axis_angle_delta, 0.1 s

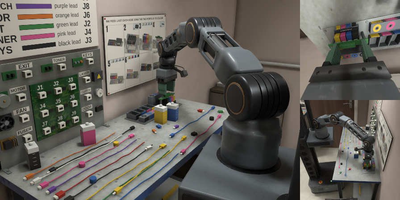R 478 -450 939, 0 0 -100, 18 98 0, 56. Base. Camera 4 690 1301, 42 -85 -32, -90 -44 0

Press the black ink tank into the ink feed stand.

position: 1.0 4.3 1.9; rotation: -0.22 -0.77 -0.60 2.2
base: 0.0 0.0 0.0
